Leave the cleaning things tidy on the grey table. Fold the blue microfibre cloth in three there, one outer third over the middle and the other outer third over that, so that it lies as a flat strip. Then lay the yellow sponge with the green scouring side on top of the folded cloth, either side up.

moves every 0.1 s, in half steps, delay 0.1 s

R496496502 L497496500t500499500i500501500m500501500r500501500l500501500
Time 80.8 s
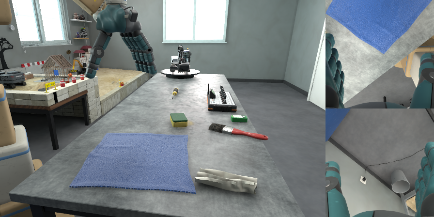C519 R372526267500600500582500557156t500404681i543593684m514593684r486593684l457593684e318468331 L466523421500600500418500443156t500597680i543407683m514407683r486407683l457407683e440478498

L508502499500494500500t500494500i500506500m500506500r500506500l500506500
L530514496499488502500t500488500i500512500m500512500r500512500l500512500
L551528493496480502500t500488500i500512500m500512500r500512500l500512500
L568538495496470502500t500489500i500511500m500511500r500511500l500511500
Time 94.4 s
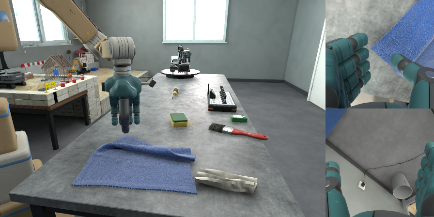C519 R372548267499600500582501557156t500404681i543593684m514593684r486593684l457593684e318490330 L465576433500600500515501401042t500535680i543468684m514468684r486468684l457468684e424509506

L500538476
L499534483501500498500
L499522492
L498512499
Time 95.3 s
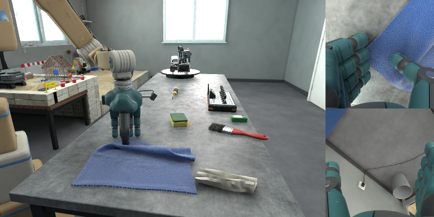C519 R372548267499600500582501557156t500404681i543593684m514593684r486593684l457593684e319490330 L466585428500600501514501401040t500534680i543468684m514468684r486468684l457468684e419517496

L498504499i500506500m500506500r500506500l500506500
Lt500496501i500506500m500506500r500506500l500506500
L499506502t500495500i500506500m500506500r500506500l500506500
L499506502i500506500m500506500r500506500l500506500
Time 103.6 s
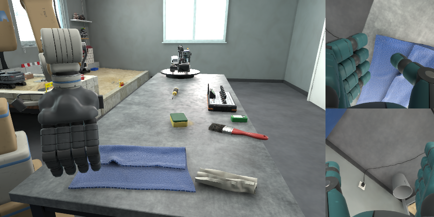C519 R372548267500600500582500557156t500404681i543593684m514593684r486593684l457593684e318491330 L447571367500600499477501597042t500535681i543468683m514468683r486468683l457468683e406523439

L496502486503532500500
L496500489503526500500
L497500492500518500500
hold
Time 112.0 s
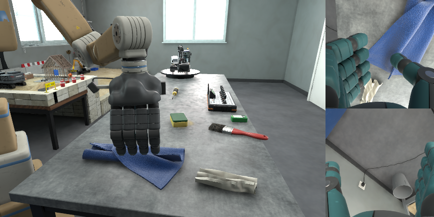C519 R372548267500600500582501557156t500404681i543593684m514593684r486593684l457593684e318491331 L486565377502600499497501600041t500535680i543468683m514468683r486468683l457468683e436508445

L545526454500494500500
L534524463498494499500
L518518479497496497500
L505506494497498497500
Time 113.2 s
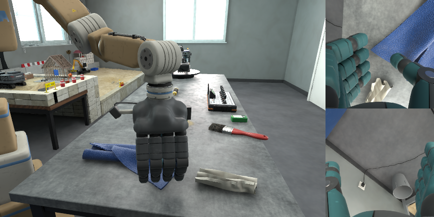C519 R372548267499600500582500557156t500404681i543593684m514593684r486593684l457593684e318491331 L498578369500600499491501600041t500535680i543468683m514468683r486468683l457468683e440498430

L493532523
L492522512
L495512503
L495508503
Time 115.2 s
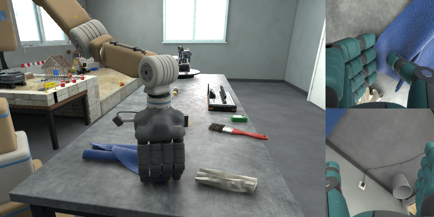C519 R372548267500600500582500557156t500404681i543593684m514593684r486593684l457593684e318491330 L498585376501600499491501600018t500526680i543482684m514482684r486482684l457482684e439501435

L492506509t500496500i500505500m500505500r500505500l500505500
L492506509t500496500i500505500m500505500r500505500l500505500
L493506508t500496501i500505500m500505500r500505500l500505500
L493504508i500505500m500505500r500505500l500505500
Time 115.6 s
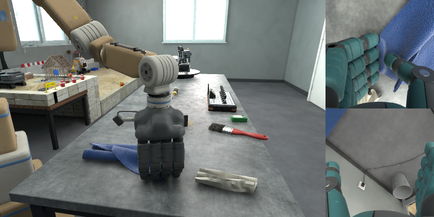C519 R372548267500600500582500557156t500404681i543593684m514593684r486593684l457593684e318491330 L498585377501600499491501600008t500522680i543488684m514488684r486488684l457488684e439502436

Lt500497501i500505500m500505500r500505500l500505500
L493502505t500496501i500505500m500505500r500505500l500505500
L495500503t500501500i500502500m500502500r500502500l500502500
L495498503500502500500t500493497i500503498m500503498r500503498l500503498
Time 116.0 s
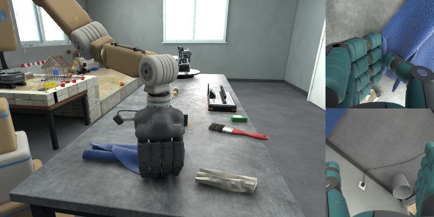C519 R372548267500600500582500557156t500404681i543593684m514593684r486593684l457593684e318491330 L498585378501600499491501600000t500519680i543493684m514493684r486493684l457493684e439503437

L495486506500510500500t500485494i500507497m500507497r500507497l500507497
L494470510500518500500t500479491i500509496m500509496r500509496l500509496
L497454516498526499500
L499446523500532500500
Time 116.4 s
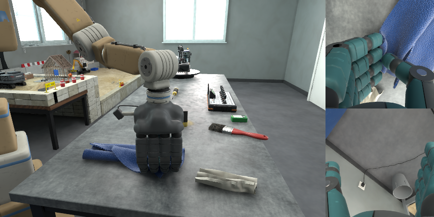C519 R372548267499600500582501557156t500404681i543593684m514593684r486593684l457593684e318491331 L497581379501600499501501600000t500517680i543494683m514494683r486494683l457494683e439504439

L504448530502532501500
L505452531502534501500
L508460533502534501500
L511468536502532501500
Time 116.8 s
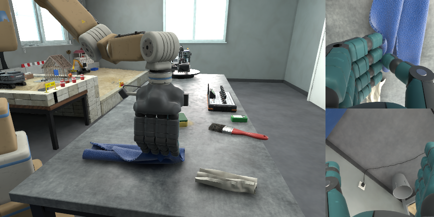C519 R372548267499600500582500557156t500404681i543593684m514593684r486593684l457593684e318491330 L499571385501600499527501596000t500517680i543494683m514494683r486494683l457494683e441504447

L513478537502532501500
L514488539501532498500
L514496536500532500500
L514506536500534500500
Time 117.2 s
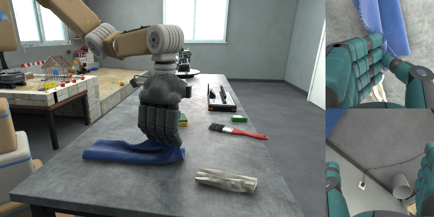C519 R372548267499600500582500557156t500404681i543593684m514593684r486593684l457593684e318491330 L502568393501600500550500586000t500517679i543494683m514494683r486494683l457494683e444503454

L512516532500534500500
L512524529501532498500
L512530523500532500500
L510536519500532500500
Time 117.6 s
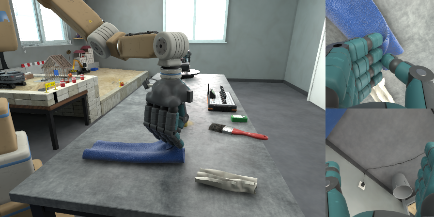C519 R372548267499600500582501557156t500404681i543593684m514593684r486593684l457593684e318491330 L506573400500600500571500571000t500517679i543494683m514494683r486494683l457494683e445503458

L506530511501526498500
L502520507500518497500
L499508504
L497500503500502500500
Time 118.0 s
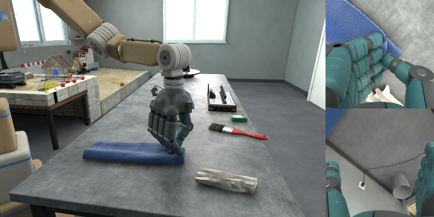C519 R372548267499600500582501557156t500404681i543593684m514593684r486593684l457593684e318491330 L508580402500600500582500557000t500517679i543495683m514494683r486494683l457495683e445503457

hold
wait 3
L496494502
hold
hold
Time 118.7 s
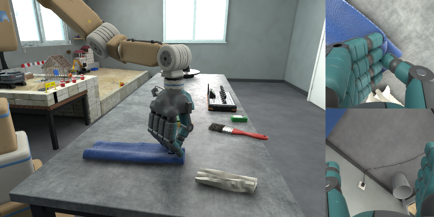C519 R372548267499600500582501557156t500404681i543593684m514593684r486593684l457593684e318491330 L508580402500600500582500557000t500517679i543495683m514494683r486495683l457495683e445503457

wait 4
L499494502t500482492i500507497m500507497r500507497l500507497
L502494504t500496497i500493500m500493500r500493500l500493500
L503494505t500523502i500476502m500476502r500476502l500476502
L503494505t500541502i500458502m500458502r500458502l500458502
L502492504t500540502i500464501m500463501r500463501l500464501
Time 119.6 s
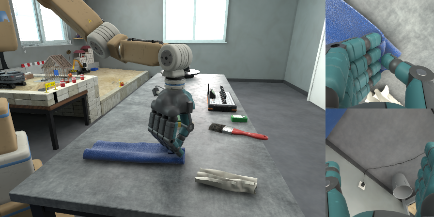C519 R372548267499600500582501557156t500404681i543593684m514593684r486593684l457593684e318491330 L509580403500600500582500557005t500518679i543487684m514487684r486487684l457487684e445502457

L503490505t500530500m500477500r500477500
L512480513t500518499i500483498m500483498r500483498l500483498
L522466524
L523456546500506500500
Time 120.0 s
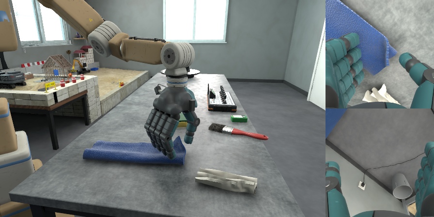C519 R372548267499600500582500557156t500404681i543593684m514593684r486593684l457593684e318491330 L511578404500600500582500557079t500555681i543450685m514450685r486450685l457450685e447501458

L521452568499510502500t500503499
L513464586499514502500
L510476593499516502500
L506486597497518503500
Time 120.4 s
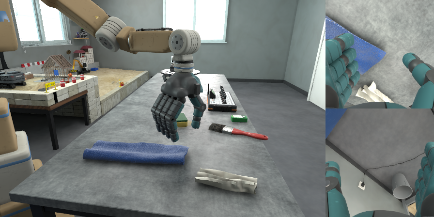C519 R372548267499600500582500557156t500404681i543593684m514593684r486593684l457593684e318491330 L516570418500600500586500551091t500560681i543443684m514443684r486443684l457443684e450497470

L504490596497518503500
L503494598499518502500
L501494596499520502500
L499494597500522503500
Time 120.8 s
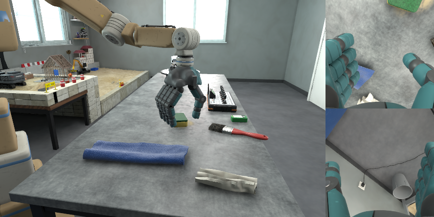C519 R372548267499600500582500557156t500404681i543593684m514593684r486593684l457593684e318491330 L518568439498600499592502538092t500560680i543443684m514443684r486443684l457443684e451492488

L497496595500522500500
L494498598500522500500
L494498595500522500500
L494496574500518500500
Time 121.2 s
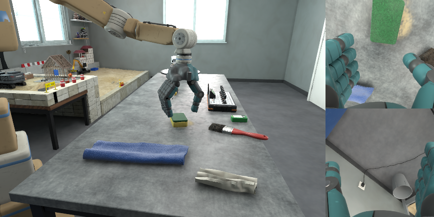C519 R372548267499600500582500557156t500404681i543593684m514593684r486593684l457593684e318491330 L518568460497600499598503521092t500560680i543443684m514443684r486443684l457443684e449485503

L494496553500514500500
L495496527
L496496510502502501500
hold
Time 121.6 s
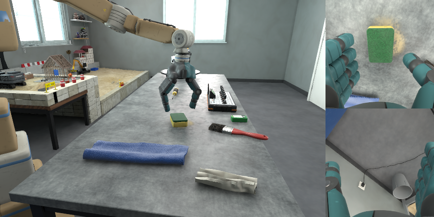C519 R372548267499600500582500557156t500404681i543593684m514593684r486593684l457593684e318490330 L517568472496600499599504511092t500560680i543443684m514443684r486443684l457443684e447481510

hold
L496518502
L495540503
L495552503
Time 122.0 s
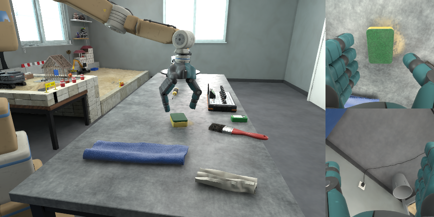C519 R372548267499600500582501557156t500404681i543593684m514593684r486593684l457593684e318490330 L517570472496600500599504510092t500560680i543443684m514443684r486443684l457443684e447482508

L495554503
L496546502
L496532502
L496512502
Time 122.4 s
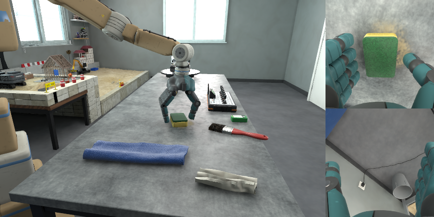C519 R372548267499600500582501557156t500404681i543593684m514593684r486593684l457593684e318491330 L517583473495600499599505510092t500560680i543443684m514443684r486443684l457443684e446490503

L496500502
hold
hold
Lt500497500i500503500m500503500r500503500l500503500
Lt500491500i500508500m500508500r500508500l500508500
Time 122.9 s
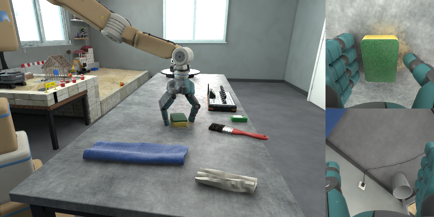C519 R372548267499600500582501557156t500404681i543593684m514593684r486593684l457593684e318491330 L517585473496600500599504510092t500560680i543443684m514443684r486443684l457443684e446491501

Lt500488500i500512500m500512500r500512500l500512500
Lt500488500i500512500m500512500r500512500l500512500
Lt500488500i500512500m500512500r500512500l500512500
Lt500488500i500511500m500511500r500511500l500511500
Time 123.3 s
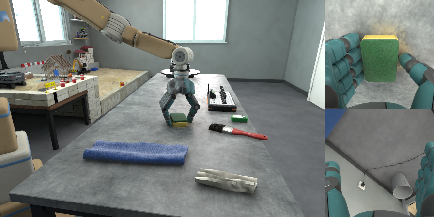C519 R372548267499600500582501557156t500404681i543593684m514593684r486593684l457593684e318490330 L517585473496600500599504510070t500550680i543455684m514455684r486455684l457455684e446491501

Lt500497500i500501500m500501500r500501500l500501500
Lt500490498i500504499m500504499r500504499l500504499
Lt500482496i500507498m500507498r500507498l500507498
Lt500477495i500511498m500511498r500511498l500511498
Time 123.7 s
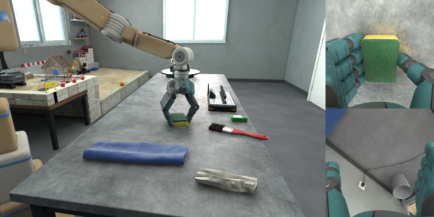C519 R372548267499600500582501557156t500404681i543593684m514593684r486593684l457593684e318490330 L517585473496600500599504510057t500543680i543460683m514460683r486460683l457460683e446491502

hold
Li500508499m500508499r500508499l500508499
Lt500491499
Lt500496500i500505500m500505500r500505500l500505500
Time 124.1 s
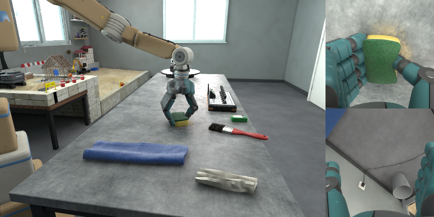C519 R372548267499600500582501557156t500404681i543593684m514593684r486593684l457593684e318490330 L517585473496600500599504510038t500531678i543467683m514467683r486467683l457467683e446491502

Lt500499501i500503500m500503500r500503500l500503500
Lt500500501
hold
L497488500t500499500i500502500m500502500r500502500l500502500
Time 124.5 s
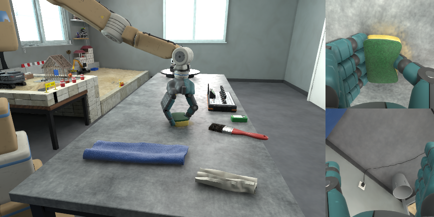C519 R372548267499600500582501557156t500404681i543593684m514593684r486593684l457593684e318490330 L517585473496600500599504510041t500535680i543468683m514468683r486468683l457468683e446491502

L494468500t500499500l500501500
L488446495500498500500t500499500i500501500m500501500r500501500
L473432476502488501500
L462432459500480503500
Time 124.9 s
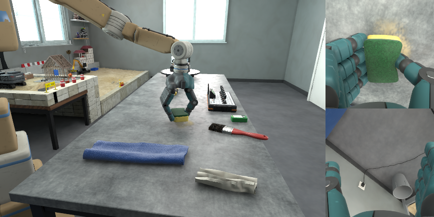C519 R372548267499600500582501557156t500404681i543593684m514593684r486593684l457593684e318490330 L516577472496600500599504512045t500538681i543467683m514467683r486467683l457467683e446488506

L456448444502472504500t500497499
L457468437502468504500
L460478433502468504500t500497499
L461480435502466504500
